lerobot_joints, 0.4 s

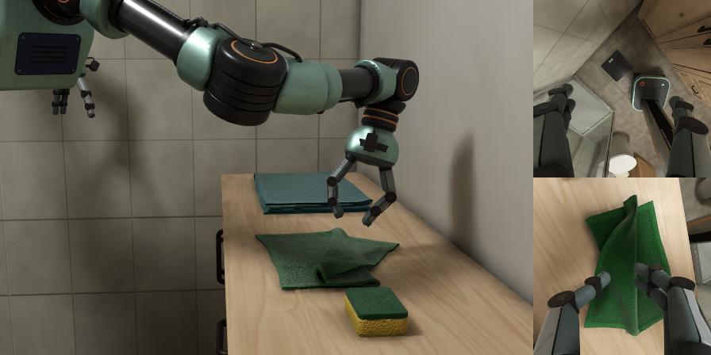R joints 4 62 85 -114 110 57, 356 -548 93, -30 10 -95, -46 85 23, 32, tips 0 -25 145, 12 24 147, -12 24 147. L joints -25 136 122 -62 45 -59, 411 361 216, 0 0 -100, 0 -100 0, 126, tips 0 75 145, 12 -74 147, -12 -74 147. Torso joints 818. Camera -521 -1102 348, 75 64 -19, 65 -76 0
{"right_j1.pos": 4.3, "right_j2.pos": 61.9, "right_j3.pos": 85.4, "right_j4.pos": -113.8, "right_j5.pos": 110.0, "right_j6.pos": 56.7, "right_grip.pos": 25, "right_thumb_x.pos": 0.0, "right_thumb_y.pos": -25.0, "right_thumb_z.pos": 145.5, "right_index_x.pos": 11.5, "right_index_y.pos": 23.9, "right_index_z.pos": 146.8, "right_middle_x.pos": -11.5, "right_middle_y.pos": 24.0, "right_middle_z.pos": 147.0, "left_j1.pos": -25.3, "left_j2.pos": 136.3, "left_j3.pos": 121.9, "left_j4.pos": -62.2, "left_j5.pos": 44.9, "left_j6.pos": -58.8, "left_grip.pos": 100, "left_thumb_x.pos": 0.0, "left_thumb_y.pos": 75.2, "left_thumb_z.pos": 145.4, "left_index_x.pos": 11.5, "left_index_y.pos": -74.1, "left_index_z.pos": 146.5, "left_middle_x.pos": -11.5, "left_middle_y.pos": -74.1, "left_middle_z.pos": 146.5, "t1.pos": 817.9}

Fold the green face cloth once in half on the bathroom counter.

{"right_j1.pos": 19.3, "right_j2.pos": 50.0, "right_j3.pos": 77.7, "right_j4.pos": -128.9, "right_j5.pos": 108.6, "right_j6.pos": 65.3, "right_grip.pos": 25, "right_thumb_x.pos": 0.0, "right_thumb_y.pos": -24.9, "right_thumb_z.pos": 145.5, "right_index_x.pos": 11.5, "right_index_y.pos": 24.0, "right_index_z.pos": 146.8, "right_middle_x.pos": -11.5, "right_middle_y.pos": 24.1, "right_middle_z.pos": 146.9, "left_j1.pos": -25.3, "left_j2.pos": 136.3, "left_j3.pos": 121.9, "left_j4.pos": -62.2, "left_j5.pos": 44.9, "left_j6.pos": -58.9, "left_grip.pos": 100, "left_thumb_x.pos": 0.0, "left_thumb_y.pos": 75.2, "left_thumb_z.pos": 145.4, "left_index_x.pos": 11.5, "left_index_y.pos": -74.1, "left_index_z.pos": 146.5, "left_middle_x.pos": -11.5, "left_middle_y.pos": -74.1, "left_middle_z.pos": 146.5, "t1.pos": 817.9}
